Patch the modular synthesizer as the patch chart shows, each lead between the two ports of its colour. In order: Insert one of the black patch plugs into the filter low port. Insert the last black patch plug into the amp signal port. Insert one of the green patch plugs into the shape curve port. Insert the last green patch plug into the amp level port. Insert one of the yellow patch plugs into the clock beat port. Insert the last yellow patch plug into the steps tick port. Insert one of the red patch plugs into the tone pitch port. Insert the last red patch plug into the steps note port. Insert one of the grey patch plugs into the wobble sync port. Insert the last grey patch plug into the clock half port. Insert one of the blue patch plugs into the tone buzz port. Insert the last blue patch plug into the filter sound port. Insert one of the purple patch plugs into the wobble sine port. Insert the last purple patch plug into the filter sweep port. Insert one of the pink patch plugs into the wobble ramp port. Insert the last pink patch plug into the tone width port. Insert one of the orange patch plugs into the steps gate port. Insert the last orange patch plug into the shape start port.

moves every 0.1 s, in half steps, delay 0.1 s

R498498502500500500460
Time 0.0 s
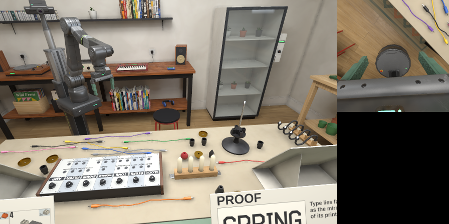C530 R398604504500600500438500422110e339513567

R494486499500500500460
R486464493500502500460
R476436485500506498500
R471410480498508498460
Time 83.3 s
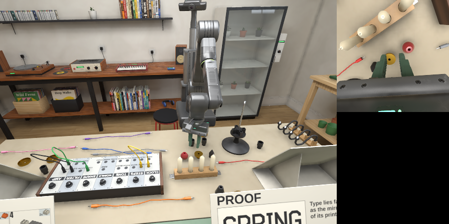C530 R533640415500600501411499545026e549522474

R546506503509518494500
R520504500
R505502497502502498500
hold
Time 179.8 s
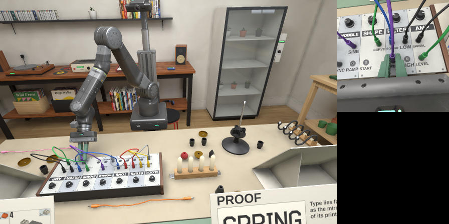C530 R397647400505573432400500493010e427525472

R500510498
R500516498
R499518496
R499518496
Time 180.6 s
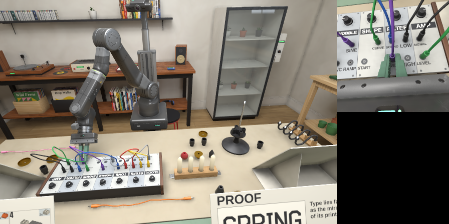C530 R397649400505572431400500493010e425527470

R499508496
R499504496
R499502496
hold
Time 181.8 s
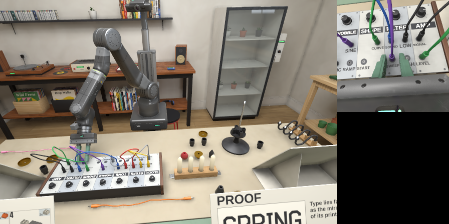C530 R397649400505574433400500493026e426527470

R498470521
R493456532502502502500
R488452539506506501500
R477466544514512499500
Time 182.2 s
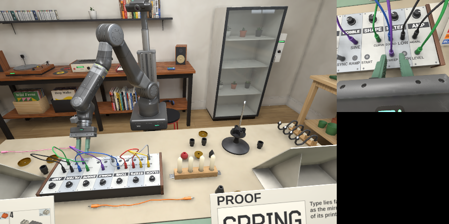C530 R395640407503575434400500495026e430520479

R459488546526520499500
R442508547536526498500
R435520551542532497500
R434526553544536495500
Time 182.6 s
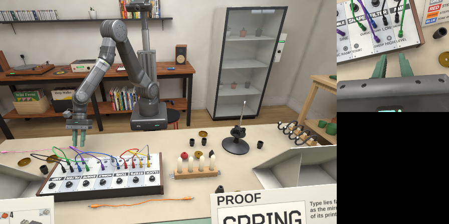C530 R384640418495589454401501513026e432519481

R435530551545538492500
R441530547547542488500
R450524543544544487500
R459520539541544483500
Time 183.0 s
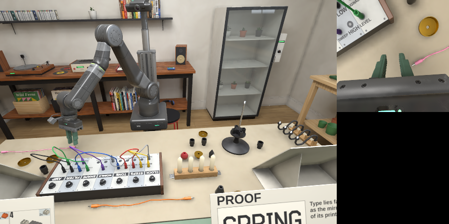C530 R371645430495599487410501543026e425525474

R467522538537546480500
R468522533534546476500
R468514531531544473500
R469506527529544471500
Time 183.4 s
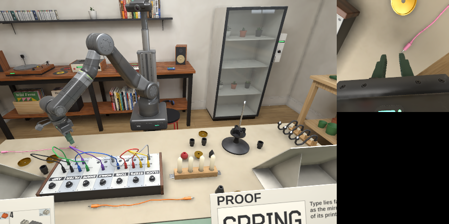C530 R364649438513598512430500571026e413535468

R472498520528544468500
R473494516525544464500
R474494514521544463500
R477498509517544464500
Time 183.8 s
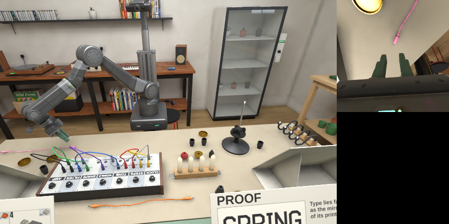C530 R357647442544588520458500591026e398548466

R479502507514544462500
R482512504509538465500
R490524500505526474500
R499524496503514485500
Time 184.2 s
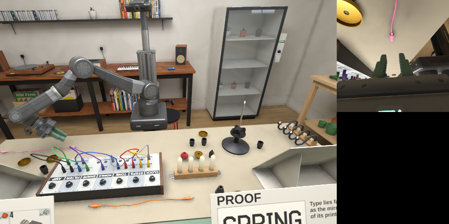C530 R354649444568572511484500599026e386561468

R501514496501506494500
hold
hold
R512526499500500502500
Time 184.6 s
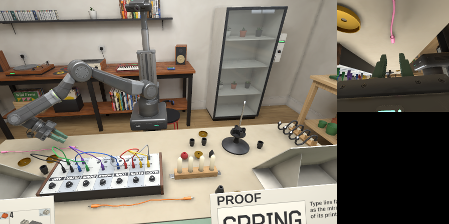C530 R354651444571570509487500599026e384563468

R521550504
R521554504
R517548503
R515538501
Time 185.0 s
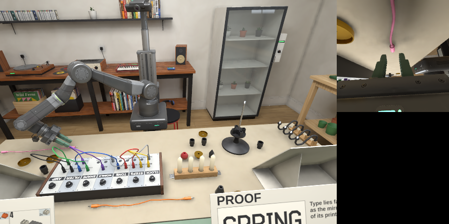C530 R358661445570571509487500599026e384566467

R512530499
R508518498
hold
hold
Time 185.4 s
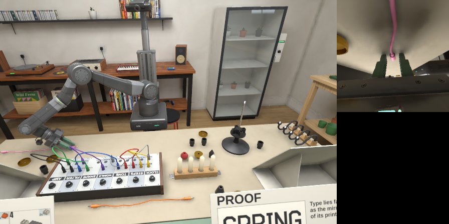C530 R360665445570571509487500599026e384567466

hold
R500502498500500500474
hold
hold
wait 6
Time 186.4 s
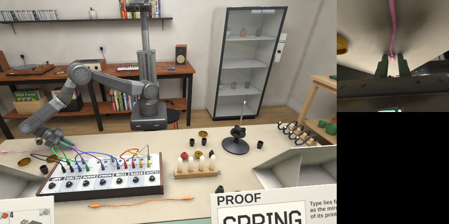C530 R360665445570571509487500599010e384567466

hold
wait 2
R496476499501500504500
R489450498499498506500
R483432497498494511500
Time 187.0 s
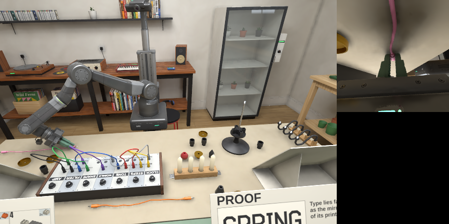C530 R359661445569572509487500599010e386562467

R479424496499492513500
R474422495497492515500
R474430495497492515500
R485458495500494508500
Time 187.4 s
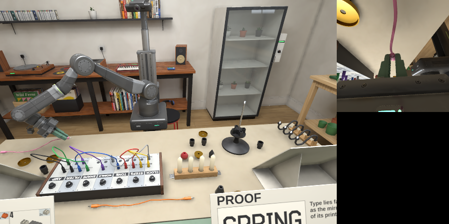C530 R354644445560579511482500598010e391553470

hold
hold
hold
hold
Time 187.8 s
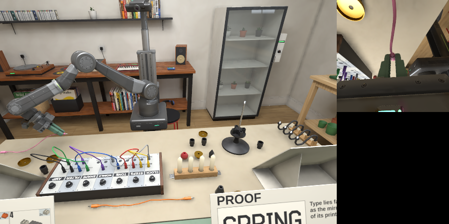C530 R353641445559580512480500598010e391552470

hold
R500502498
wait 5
R489466498498494509500
R479428498495488517500
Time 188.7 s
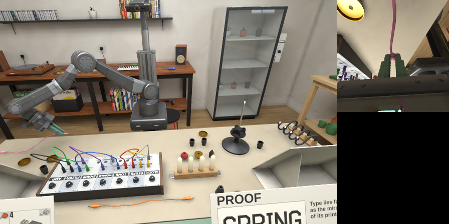C530 R351638445557581513478500598010e392550471

R477406499494484522500
R477400497493482524500
R476388495491480524500
R479382496491476524500
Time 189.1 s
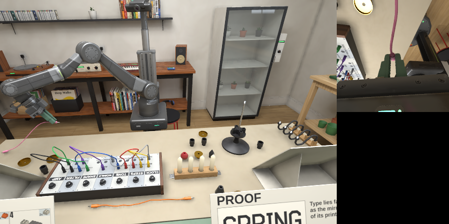C530 R346615445539591514465501594010e401539475

R483382497491472524500
R490384500490468522500
R505386505488464521500
R521386512488460519500
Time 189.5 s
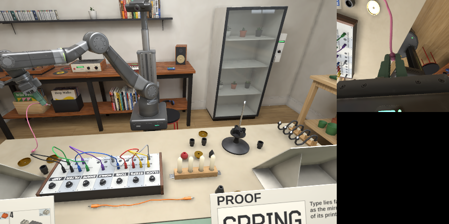C530 R344588445519597513443500582010e411528480

R538390514487454515500
R550398514488450513500
R568412522490446508500
R586424529493444504500
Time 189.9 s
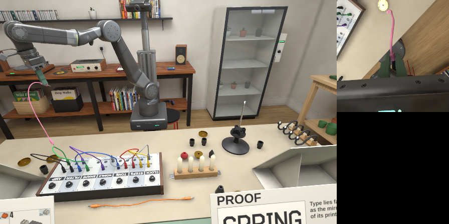C530 R355566450505600508417500555010e428516492

R598440537497444503500
R604460539502444500500
R613484543505446497500
R618506545510450498500
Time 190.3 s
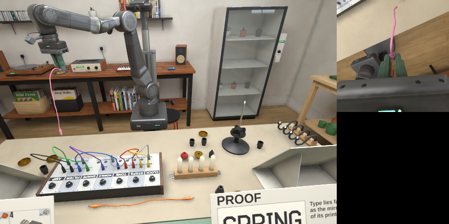C530 R378556459501600509401500515010e447507508

R620520544514454499500
R617528539516456499500
R612538536516460499500
R606548535516462501500
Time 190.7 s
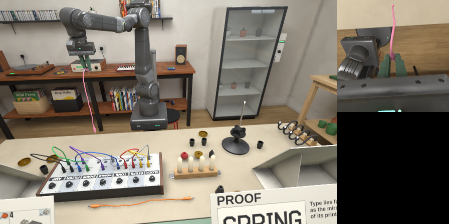C530 R404562469496598519402499481010e461504525

R600562526515466503500
R595574515513470503500
R584578501511476502500
R572578483506484501500
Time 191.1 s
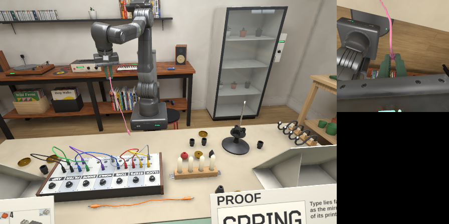C530 R425576474487595527410499457010e463505535

R547578451497494497500
R522578422488506492500
R501574398479514488500
R484570385473520487500
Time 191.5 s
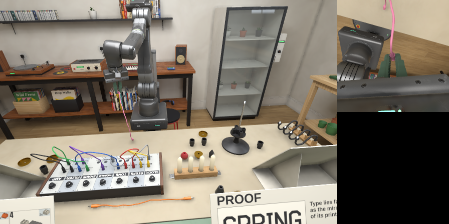C530 R431593459491597521409501458010e461505522

R475568381467522487500
R470568380461522488500
R470566380457520489500
R471568383452518488500
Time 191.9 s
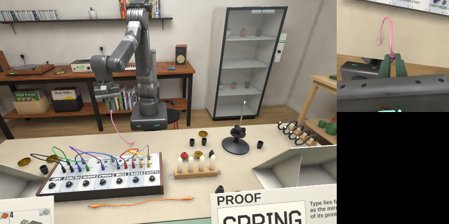C530 R426608434502600494404500472010e457507505

R476576388446514485500
R484582397442508486500
R490582412444504487500
R493578428450502488500
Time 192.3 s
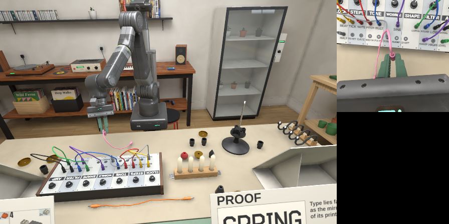C530 R423625413511589455403501476010e450511491

R496570444457500491500
R499564457465500491500
R499560467476500493500
R499554476483498495500
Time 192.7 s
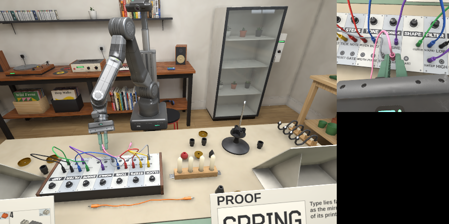C530 R423639404517574435403500475010e440518479

R499534484
hold
hold
R499504496
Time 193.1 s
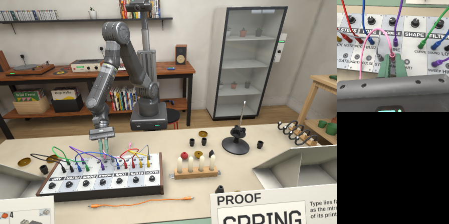C530 R423643403518571432403500475010e436520475

hold
hold
hold
R501506496
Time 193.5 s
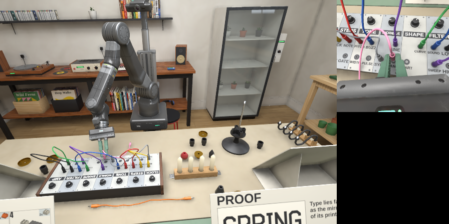C530 R423644403518571432403500475010e436521475

R503512493
R501512494
R499512496
R500512498
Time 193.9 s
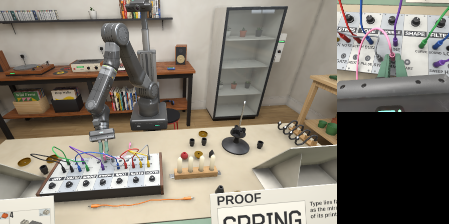C530 R423646402518571432403500475010e435522473

R502512500
R502510498
R502508498500500500500
hold
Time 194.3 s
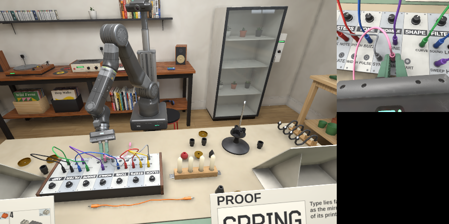C530 R423647402517570431403500475010e434523472

hold
hold
R502510498
R502516498
